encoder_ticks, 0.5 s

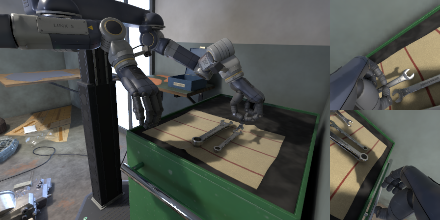R joints 55 90 -90 125 54 -78 73, 438 -166 1041, 0 0 -100, 100 0 0, 42, tips 15 18 124, 21 75 125, 4 75 125, -13 75 122, -28 78 110. L joints 21 67 -68 79 32 -84 54, 619 96 1007, 0 0 -100, -99 -12 0, 0, tips 17 -34 108, 19 -53 107, 7 -45 63, -10 -43 56, -22 -42 51. Torso joints 629. Base. Camera 771 -475 1233, -61 71 -34, 75 66 3
2679,3067,1025,3470,2665,1161,2883,42,15,18,124,21,75,125,4,75,125,-13,75,122,-28,78,110,2292,2815,1270,2950,2415,1097,2663,0,17,-34,108,19,-53,107,7,-45,63,-10,-43,56,-22,-42,51,629,0,0,2048

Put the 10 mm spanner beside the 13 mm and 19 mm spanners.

2678,3067,1025,3470,2665,1161,2884,42,15,18,124,21,75,125,4,75,125,-12,75,122,-28,78,110,2178,2799,1259,2912,2382,1106,2715,0,18,-44,102,20,-47,105,7,-45,63,-11,-43,56,-22,-41,52,630,0,0,2048
